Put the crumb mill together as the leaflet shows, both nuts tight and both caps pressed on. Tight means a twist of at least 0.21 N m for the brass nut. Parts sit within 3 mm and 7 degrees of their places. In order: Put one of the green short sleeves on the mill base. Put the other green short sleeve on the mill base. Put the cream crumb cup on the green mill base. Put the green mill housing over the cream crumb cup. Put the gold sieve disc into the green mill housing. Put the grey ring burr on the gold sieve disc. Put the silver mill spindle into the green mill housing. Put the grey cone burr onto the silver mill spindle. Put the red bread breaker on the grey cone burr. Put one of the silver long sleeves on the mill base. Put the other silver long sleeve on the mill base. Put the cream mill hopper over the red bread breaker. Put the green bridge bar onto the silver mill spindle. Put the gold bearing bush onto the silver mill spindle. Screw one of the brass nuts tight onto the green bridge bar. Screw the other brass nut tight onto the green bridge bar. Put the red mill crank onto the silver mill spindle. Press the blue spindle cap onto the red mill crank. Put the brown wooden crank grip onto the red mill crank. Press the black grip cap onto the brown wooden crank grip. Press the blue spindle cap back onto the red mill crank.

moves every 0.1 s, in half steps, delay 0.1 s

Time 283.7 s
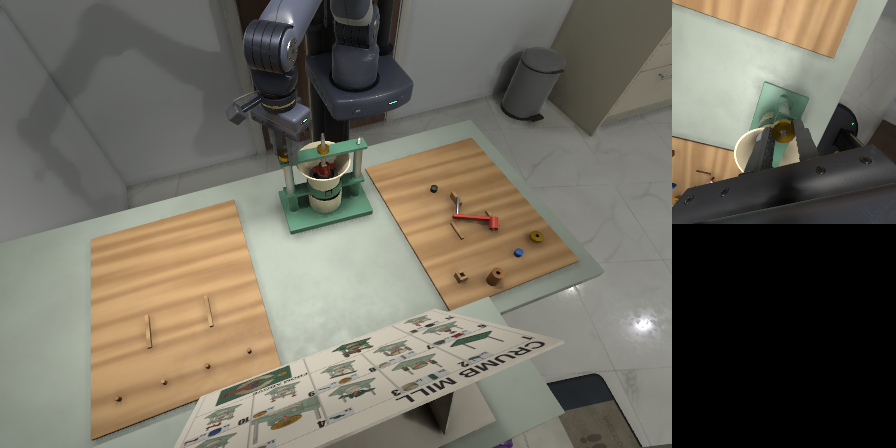C555 R477641388500600499419500559028e501563467

hold
R501498502500504500500
R501498502500528500500
R501498502500554500500
R500498500500566500504
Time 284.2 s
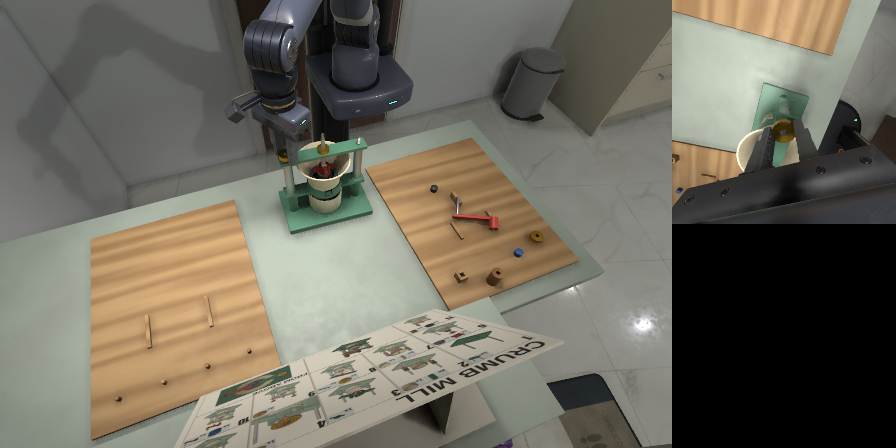C555 R477641388500600499425500566028e501563467

R500498500500562500500
R498498501500540500500
hold
hold
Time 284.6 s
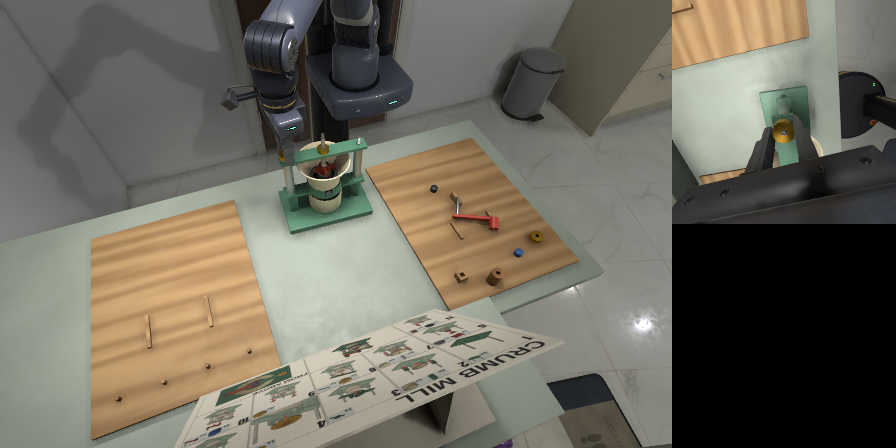C555 R477641388500600500458500591027e501563466

hold
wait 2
R500498500500530500500
R500498500500558500500
R498498501499568498500
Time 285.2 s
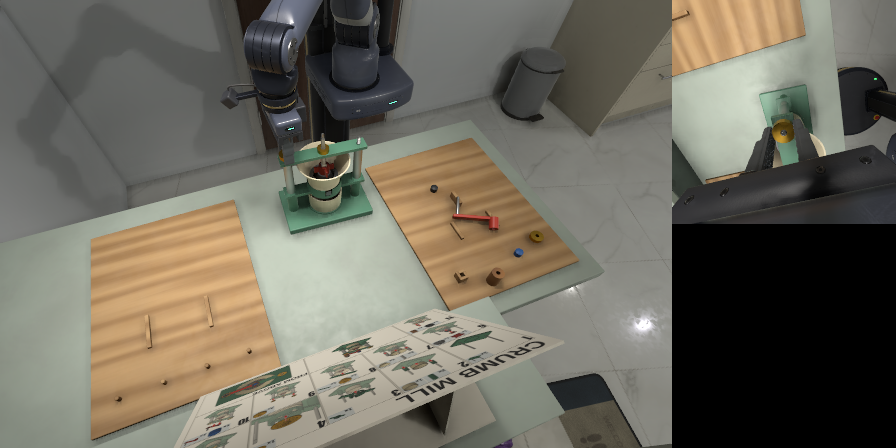C555 R477641388500600500467500595027e501563466

R498498501499564498500
R498498501500540500500
hold
hold
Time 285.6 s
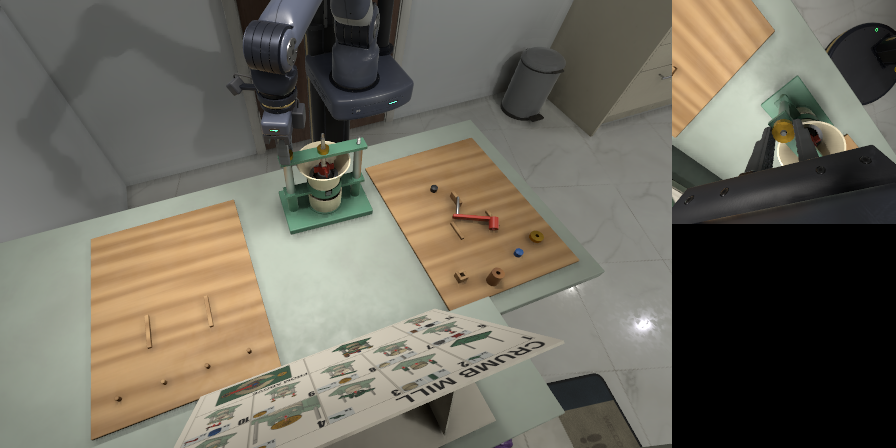C555 R477641388500600500509500600027e501563466

hold
R498498501498516501490
R498498501498528501500
R498498501500520500500
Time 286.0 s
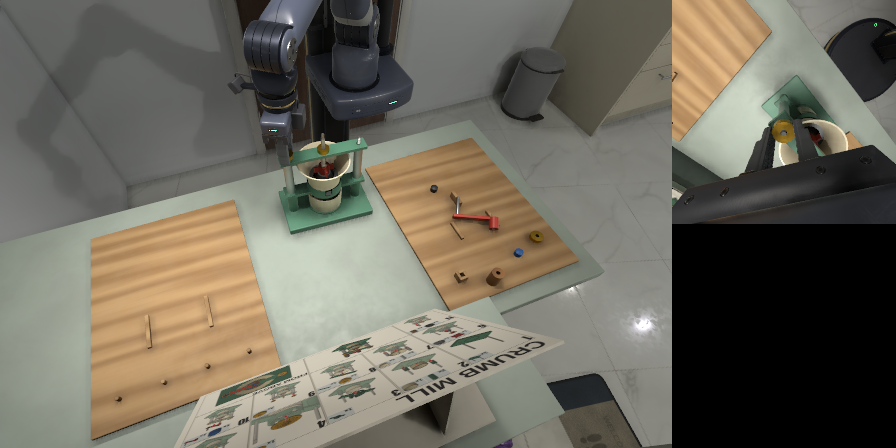C555 R477641388500600500515500599027e501563466

R498498501500508500500
hold
hold
hold
hold
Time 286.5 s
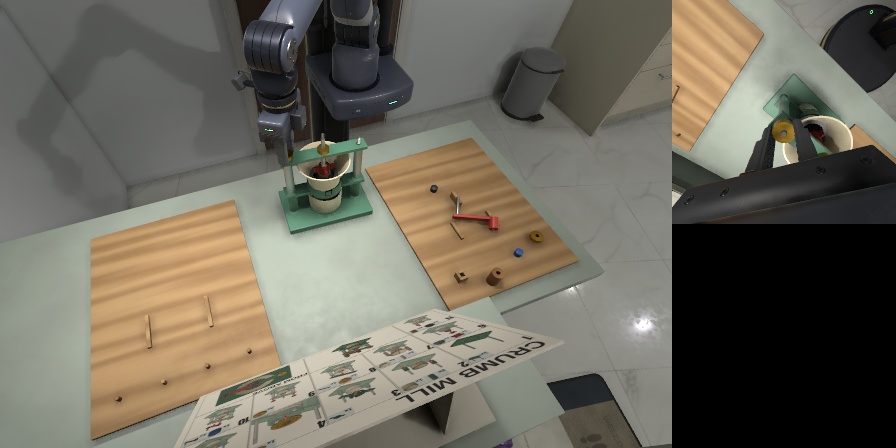C555 R477641388500600500524500597027e501563466

R500498503500516500500
R500498503500528500500
R500498503500522500500
hold
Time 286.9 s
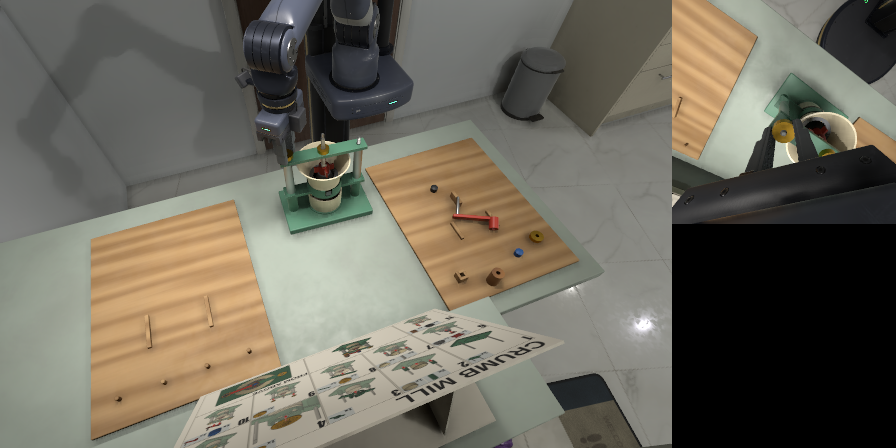C555 R477641387500600500535500594027e501563466

hold
R500498503500516500500
R500498503500528500500
R500498503500522500500
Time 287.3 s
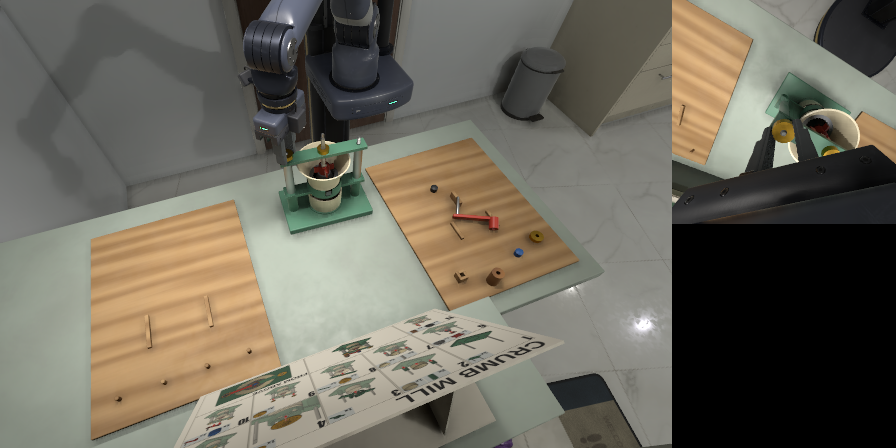C555 R477641387500600500544500590027e501563466

hold
hold
R500498503500516500500
R500498503500530500500
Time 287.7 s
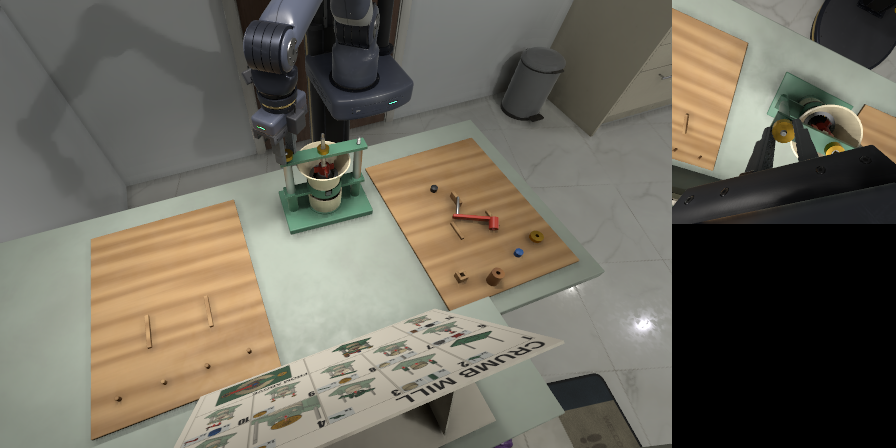C555 R477641387500600500551500586027e501563466

R500498503500522500500
hold
hold
R500498503500516500500
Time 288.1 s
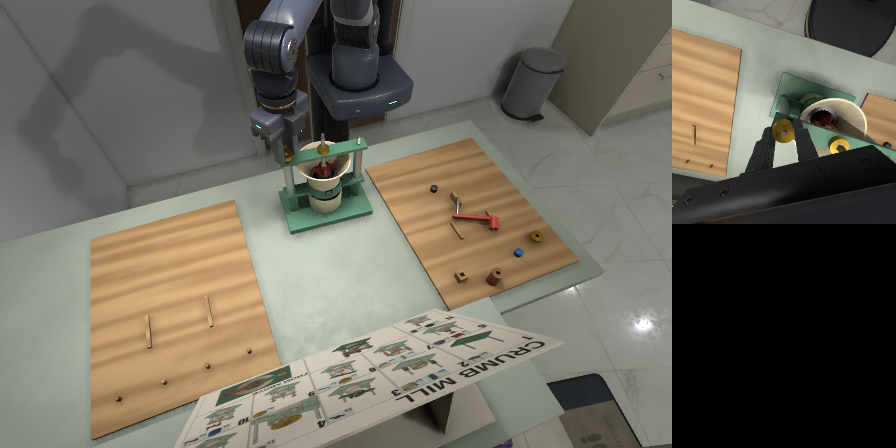C555 R477641387500600500561500579027e501563466

R500498503500530500500
R500498503500522500500
R500498503500508500500
hold
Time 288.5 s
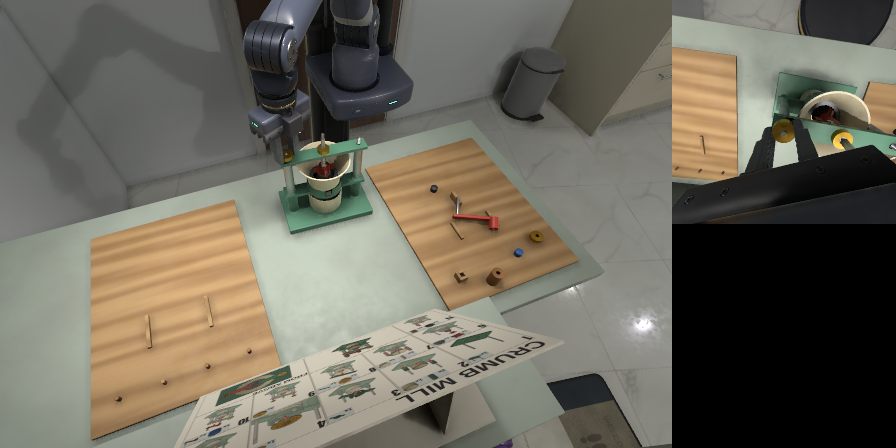C555 R477641387500600500571500570027e501563466

hold
R500498503500516500500
R498498504500530500500
R498498504500522500500
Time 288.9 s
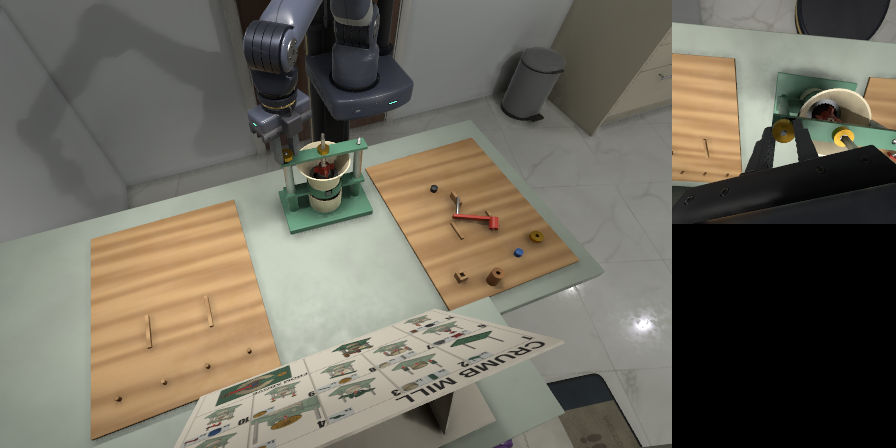C555 R477641387500600500576500564027e501563466

hold
hold
R498498504500510500500
R498498504500518500500
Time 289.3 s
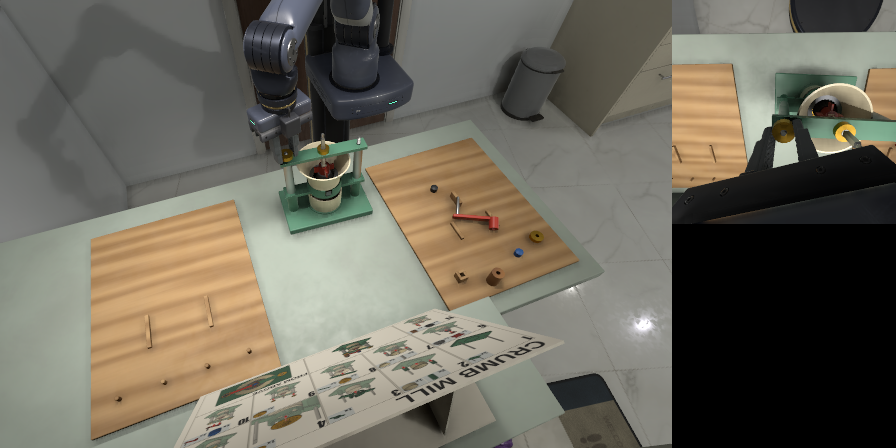C555 R477641387500600500581500559027e501563466

R498498504500520500500
R500498506500518500500
R500498506500512500500
hold
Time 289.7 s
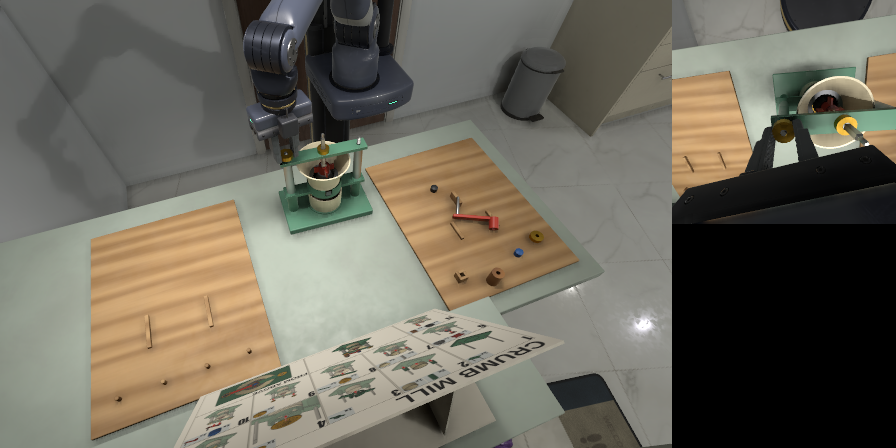C555 R477641387500600500587500548027e501563466

hold
R500498506500516500500
R498498504500532500500
R500498503500538500500
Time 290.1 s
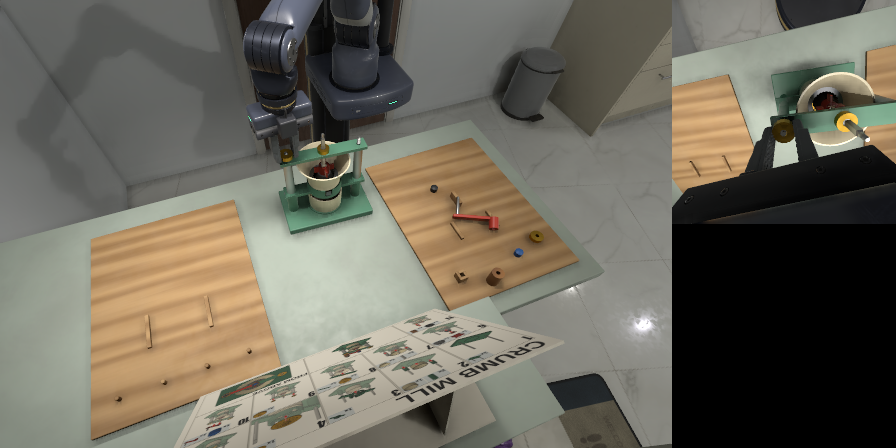C555 R477641387500600499591500541027e501563466

R501498504500538500500
R501498504500538500500
R501498504500536500500
R501498504500522500500
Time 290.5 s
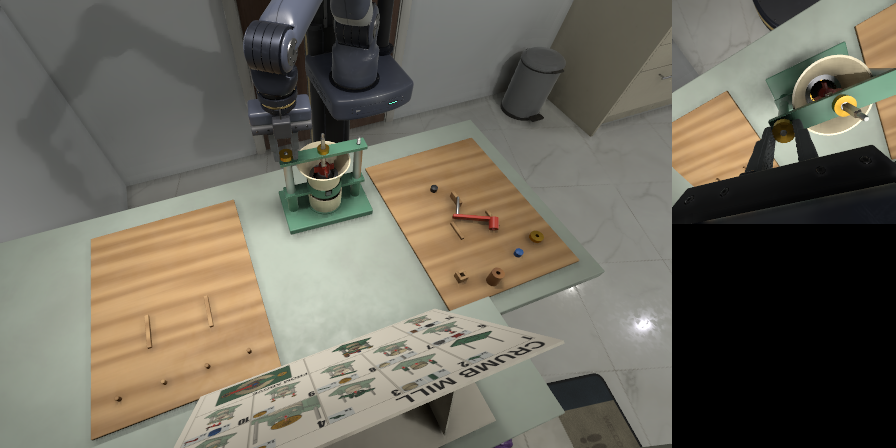C555 R477641387500600500599500514027e501563466

hold
hold
R501498504500512500500
R501498504500524500500
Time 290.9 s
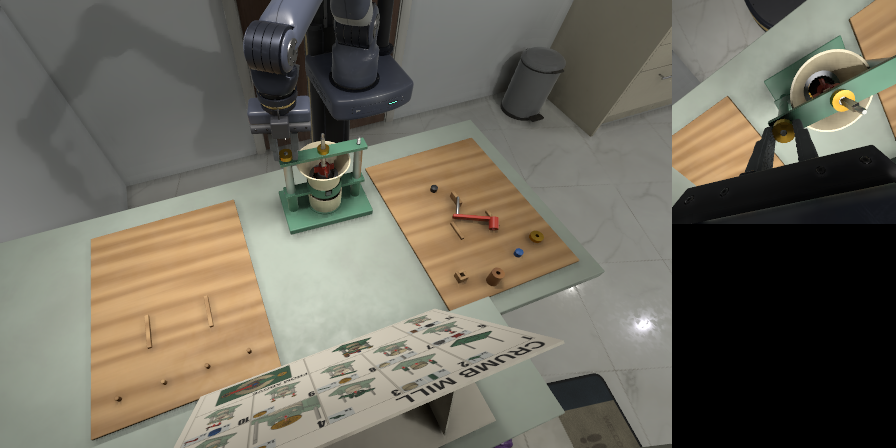C555 R477641387500600500600500507027e501563466

R501498504500528500500
R501498504500526500500
R501498504500516500500
hold
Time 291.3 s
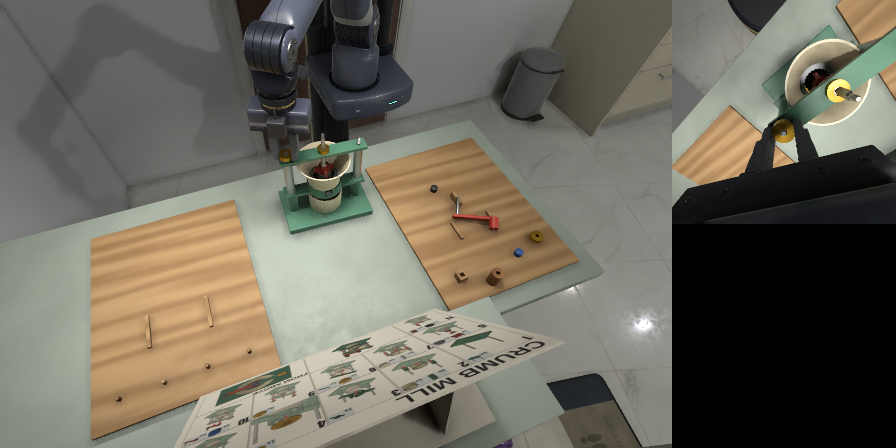C555 R476641387499600500599501489027e501563466

hold
R501498504500502500515
R501498504500502500513
hold
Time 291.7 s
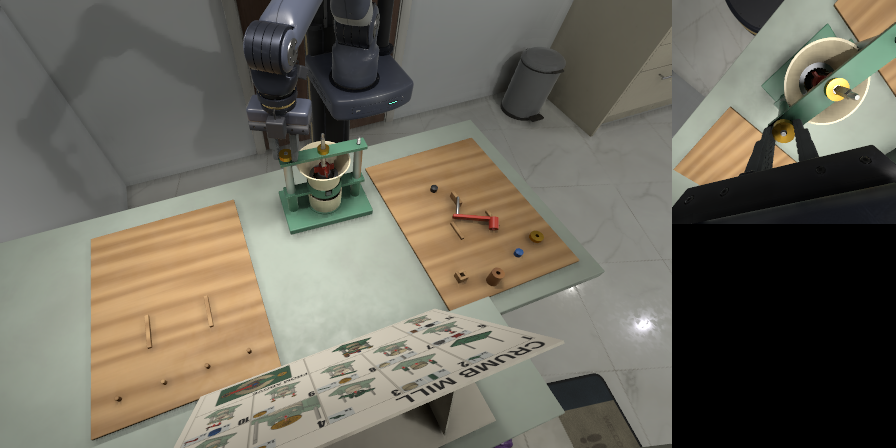C555 R477641388499600500599500488032e501563466

hold
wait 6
R501496502500498500500
R501488502500494500500
R501468502499486498500
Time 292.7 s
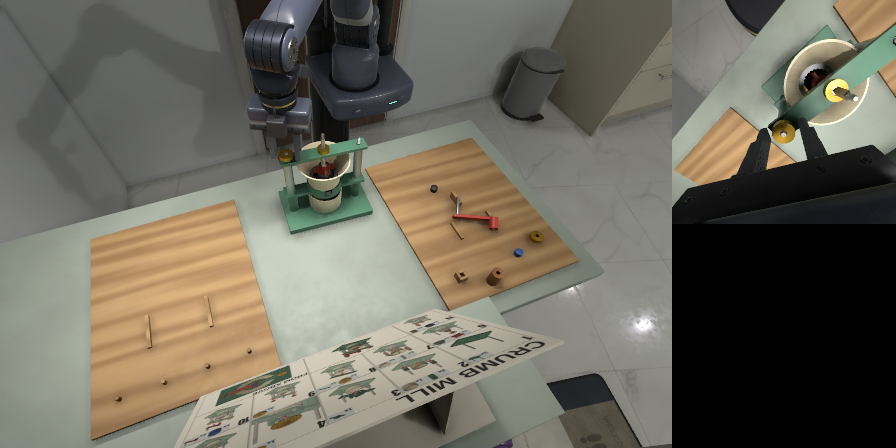C555 R477641388499600500599501489040e502563466

R504452502499478498500
R508448501500472500500
R516456497500468500504
R526468496500466500500
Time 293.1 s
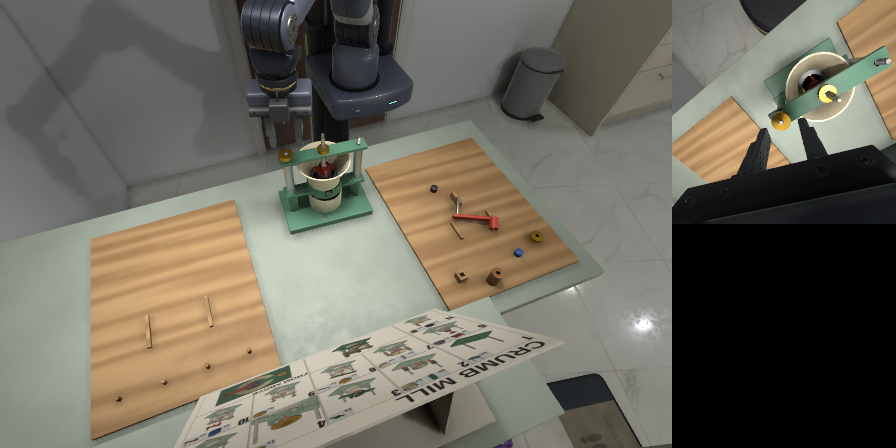C555 R479630387500600499600500510044e503562468

R534480494500466500500
R539486493498466501500
R539486493498466501500
R540486494498466501500
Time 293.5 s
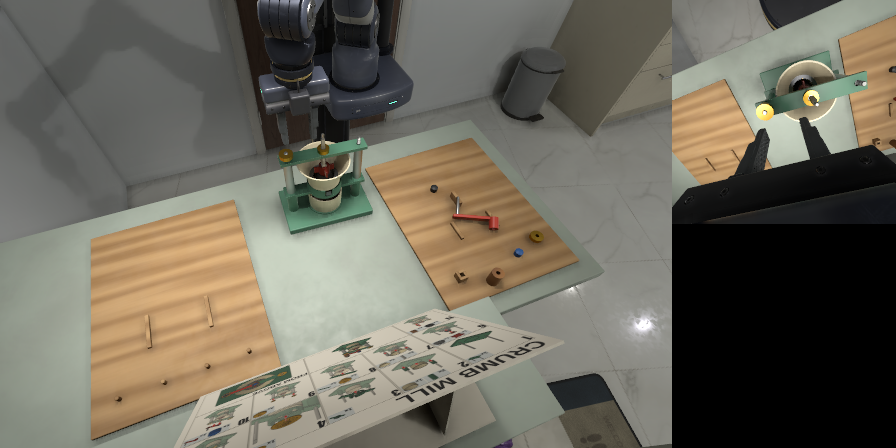C555 R486627386500600499595501532044e505561468

R540486494498466501500
R541486496497466500500
R540486497497464500504
R539488496498466501500
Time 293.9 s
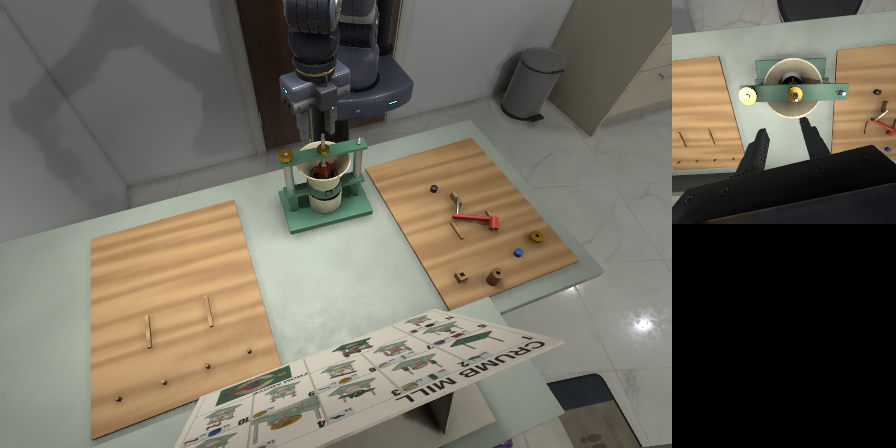C555 R495624384499600497582502556044e509560469

R539492496498466501500
R541498496498466501500
R541502496498466501504
R541506496498464501500
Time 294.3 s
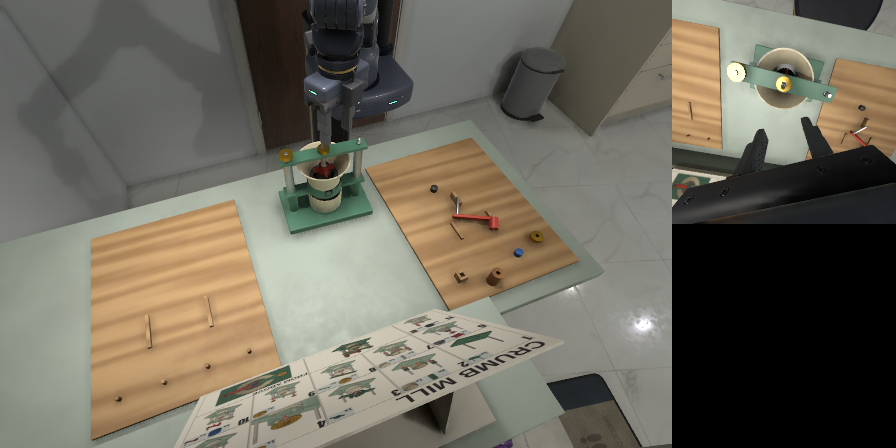C555 R505623383499600496562504578048e513560469

R543510497498466501500
R543510497497466503500
R541510499497466503500
R541510499497466503503
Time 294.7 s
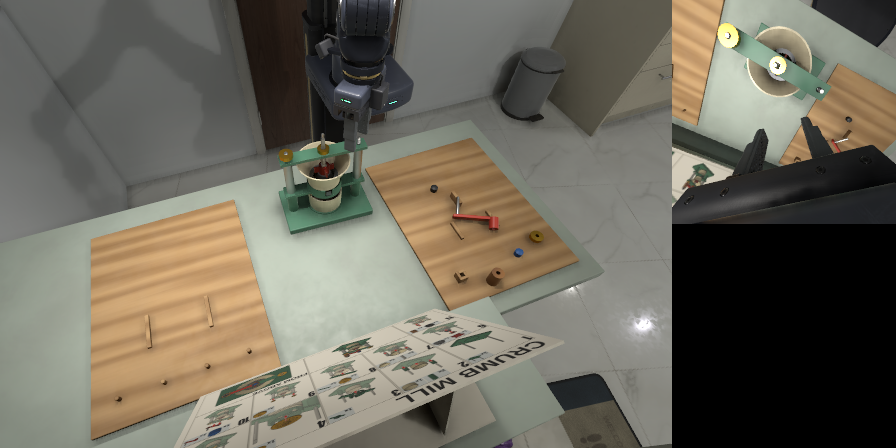C555 R513625382498600494542506591048e516559470

R544510499498464501500
R545510500498464501496
R545508500497466503500
R544508499497466503500
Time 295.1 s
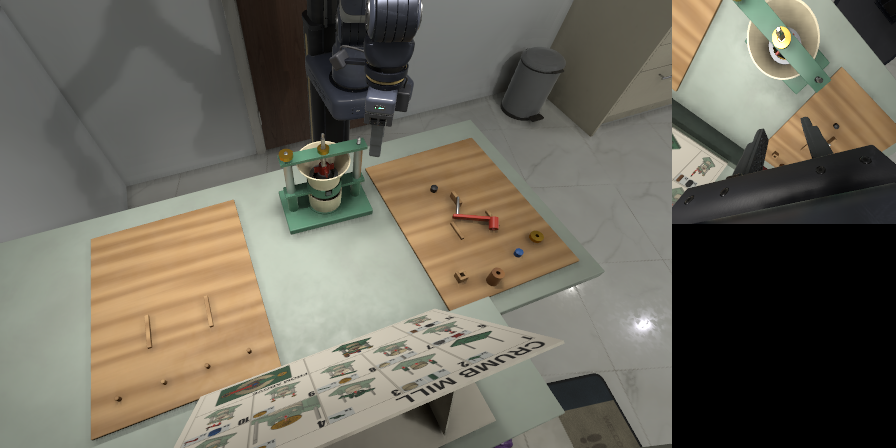C555 R523628382499600492516508598047e519559470

R546510498497466503500
R544510499498466501500
R544510499498466501500
R543510497496466501504
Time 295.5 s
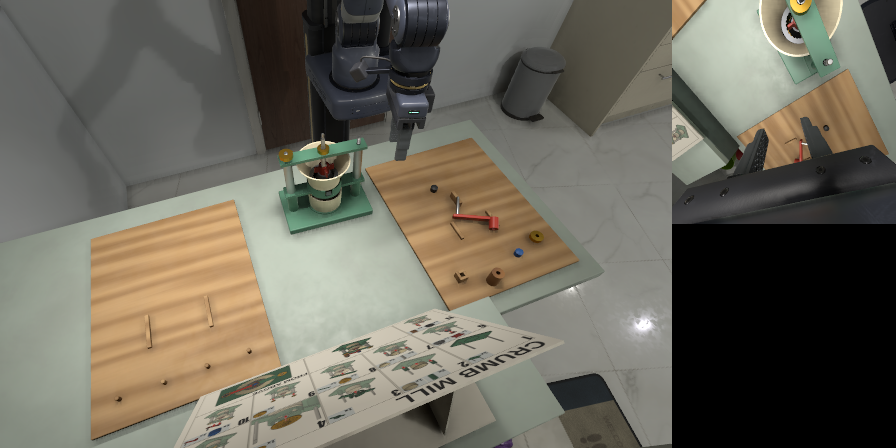C555 R533630381499600490489510599047e523559470

R544508499496466501500
R544508499497466503500
R544510499498466501500
R541510499498466501500
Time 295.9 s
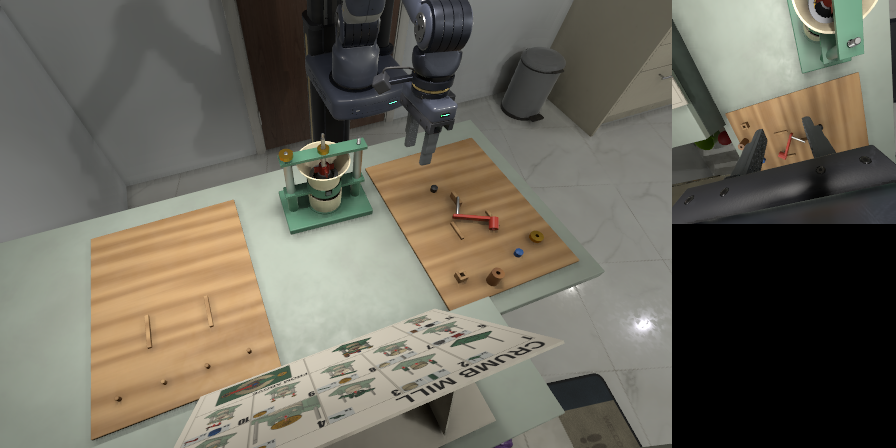C555 R543633380500599488464512592051e526560470

R541508499496466501500
R544508496496466501500
R546510498498466501503
R544510499498466501500
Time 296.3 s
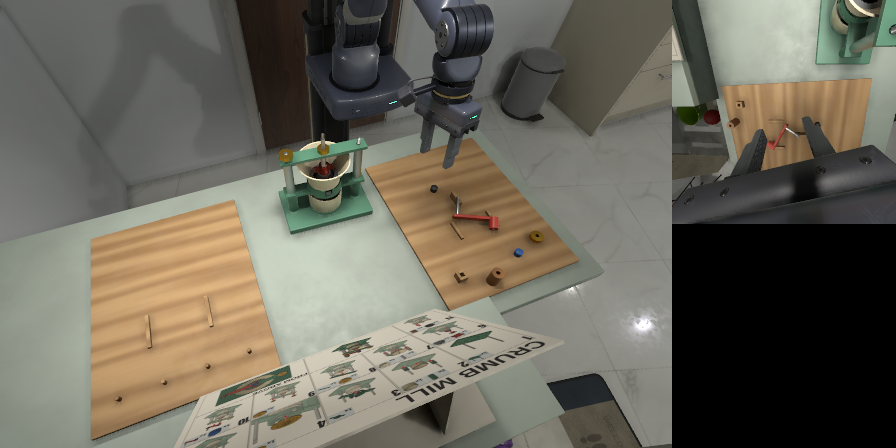C555 R553635379502599486441513580051e530561468

R543510500496466501496
R544516499496466501500
R550522497497466503500
R552528492495466504500
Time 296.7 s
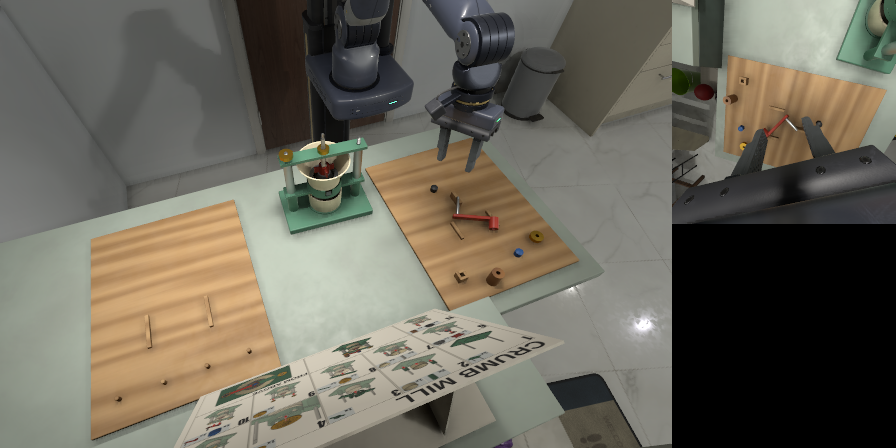C555 R565639379505599485420513558050e535564466

R550534491495464504500
R550536491495464504500
R549536489493466504500
R549536492493466504500
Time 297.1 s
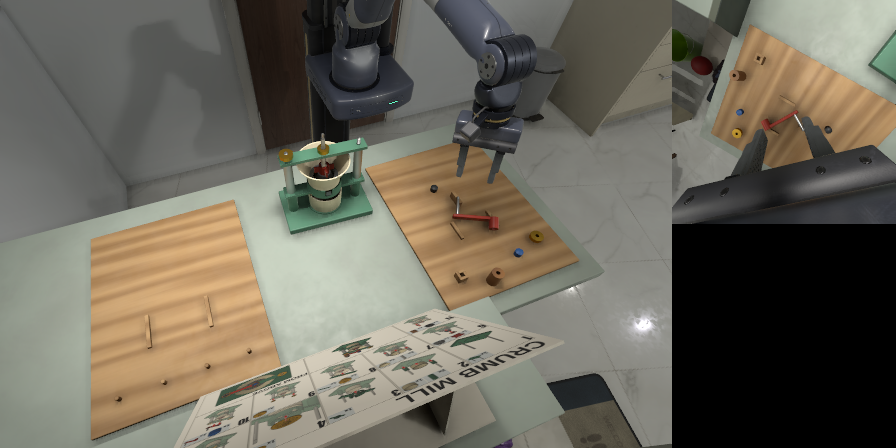C555 R575646377506598483408512537050e539567463

R549534492495466504500
R552534490495466504500
R552534490494466502500
R553534494494466502500
